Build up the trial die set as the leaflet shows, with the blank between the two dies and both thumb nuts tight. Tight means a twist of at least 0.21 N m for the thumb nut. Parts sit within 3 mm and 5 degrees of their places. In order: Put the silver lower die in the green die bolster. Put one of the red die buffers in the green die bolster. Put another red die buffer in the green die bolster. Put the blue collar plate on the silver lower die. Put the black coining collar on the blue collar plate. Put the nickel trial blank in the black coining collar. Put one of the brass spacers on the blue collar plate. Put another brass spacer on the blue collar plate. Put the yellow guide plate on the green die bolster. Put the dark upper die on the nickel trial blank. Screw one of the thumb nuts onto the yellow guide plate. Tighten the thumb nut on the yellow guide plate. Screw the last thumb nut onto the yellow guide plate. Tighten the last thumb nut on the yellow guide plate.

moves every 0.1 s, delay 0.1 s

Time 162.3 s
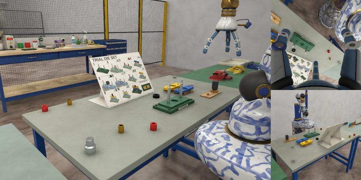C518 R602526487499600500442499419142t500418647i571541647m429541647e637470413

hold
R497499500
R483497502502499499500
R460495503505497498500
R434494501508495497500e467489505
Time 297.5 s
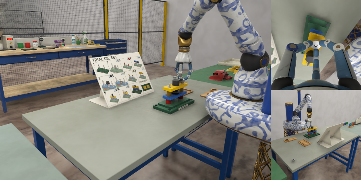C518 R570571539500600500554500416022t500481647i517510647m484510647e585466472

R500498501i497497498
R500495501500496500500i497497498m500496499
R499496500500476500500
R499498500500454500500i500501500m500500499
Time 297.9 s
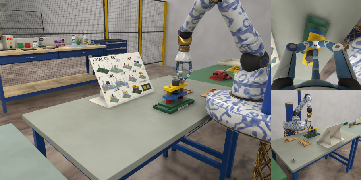C518 R570570540500600500556500417019t500482646i514507646m483507647e586466472

R500499501500444501500t500500501i502502501m500502500
R500499501499442501500
R500499500499442500500m500502500
R500500500500443500500
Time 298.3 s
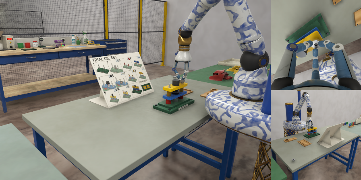C518 R570569540500600500598500481019t500482647i515508646m484508646e595460478

R500500500500443501500
R500499500499442500500
R500499500500442500500
R500500500500443501500e508497507
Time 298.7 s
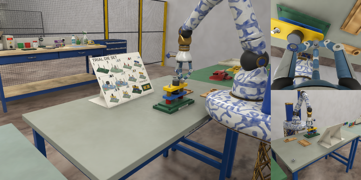C518 R570569540500600500577500564020t500482647i516509646m484509646e602457484

R500500500499443500500
R500500500499442500500
R500500500499442500500
R501500500500443500500
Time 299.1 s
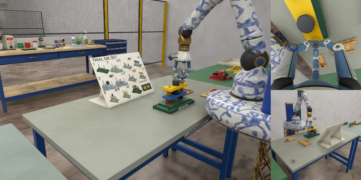C518 R569569539500600500499500600020t500482647i516509646m484509646e605456487

R500500500500442500500
R500500500499442500500
R500499500499443500500
R500499500500442500500
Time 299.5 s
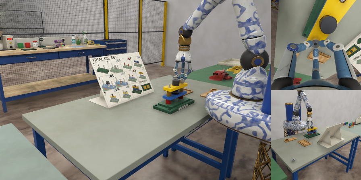C518 R570569539500600500416500554020t500482647i516509646m484509646e609455490

R500500500500442500500
R500500500499442500500
R500500500499443500500
R500500500500443500500
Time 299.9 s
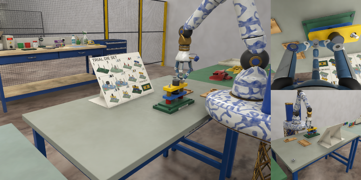C518 R570569539500600500402500480020t500482647i516509646m484509646e611455492

R500500500500442500500
R500500500500442500500e501500501
R500499501500442500500
R500499500500442500500
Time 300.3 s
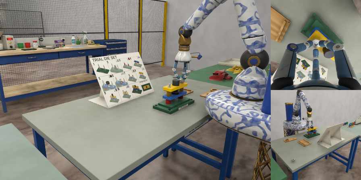C518 R570569540500600500454500411020t500482647i516509646m484509646e612455493

R500500500500443500500
R500501500500447500500
R500504500500467500500
R500507500500492500500
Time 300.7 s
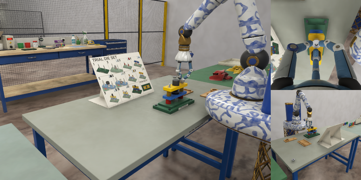C518 R570569540500600500537500407020t500482647i516509646m484509646e613455495

R500505500500523500500
R499504500500547500500i501501502
R499504500500557500500m500499501
R499504500500559500500
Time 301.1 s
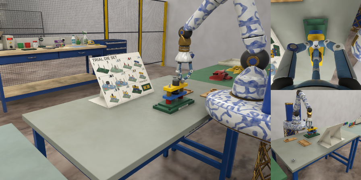C518 R570570540500600500513500401020t500482647i516507645m484510646e612455495

R499504500501560500500i501504503
R499504500501560500500e493501494
R499504500501559501500i500505503e492501494
R499505500501559500500i500506503
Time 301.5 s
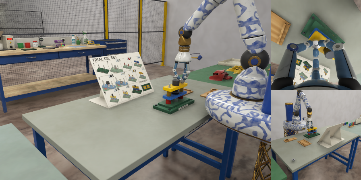C518 R570570539500600500431500428020t500482647i516506646m484509647e610455493

R499505501501559500500m500501500
R499505501501559500500i501508503
R499505501501559500500
R500505501501560500500i502509504
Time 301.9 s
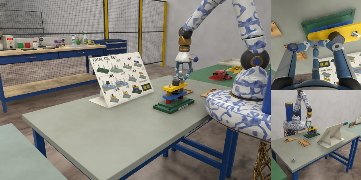C518 R570570539500600500400500507019t500482647i515506646m484509647e608455491

R500505501501560500500i503510504
R500505501500559500500e488504493
R500505502500559499500i504510504
R500505501501559499500i505510504
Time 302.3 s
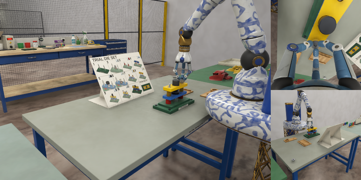C518 R569570539499600500443500582019t500482647i514507646m484509647e606456488

R501505501501560499500i506511504
R501505501500560499500
R501505501500559499500i507511505
R501505500500559499500i508511505e483507488
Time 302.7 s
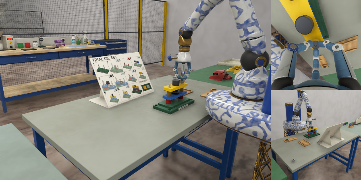C518 R569570539499600500538500593019t500482647i513508645m484510647e601457484

R501505500500560499500e481508487
R501505500500559499500i509511505e480509487
R501505500500559499500i510511505e478511486
R501505500500559499500m500499499e477513485
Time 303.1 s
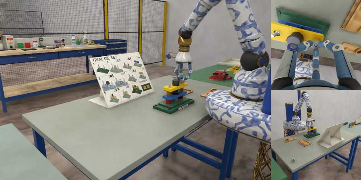C518 R569570540500600501592500540019t500482647i513509645m484510647e596459480

R501505499500560500500i511511505e476514485
R501505499500560500500i512511505e476516485
R501505499500559500500i512510505e475519486
R501505500499555500500
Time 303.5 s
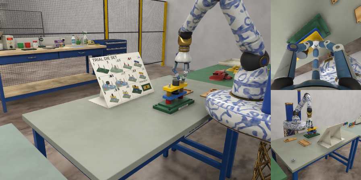C518 R569570540500600501589500454020t500482647i514510646m484509646e587465473

R501505500499534500500i512510506m500500501
R501505499500513500500i513510506
hold
hold
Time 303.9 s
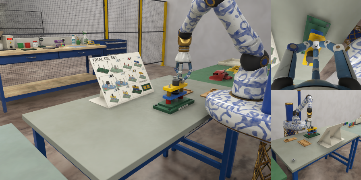C518 R569570540500600501554500416020t500482647i514510646m484509647e581470469

R501501499i514510506m500501500
R501497500499497500500
R501497500499476500500i507504503
R500498500499454501500i493494497
